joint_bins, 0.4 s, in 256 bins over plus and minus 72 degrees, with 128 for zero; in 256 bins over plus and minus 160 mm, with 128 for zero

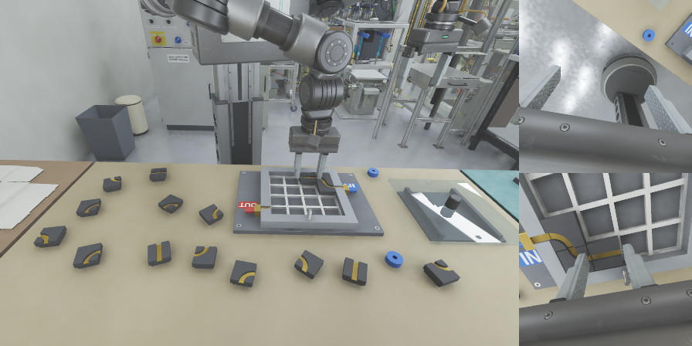R joints 91 -6 -112 80 -68 5 17, 500 24 894, 0 0 -100, -34 -94 -1, 45. L joints 125 47 -121 118 -76 19 157, 460 339 1091, 0 0 -100, 0 -100 0, 110. Torso joints 784. Base. Camera 961 -277 1265, -77 28 -57, 33 94 2

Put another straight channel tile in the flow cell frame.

133 129 128 132 128 131 130 114 128 128 128 128 128 128 128 255 127 128 128 128
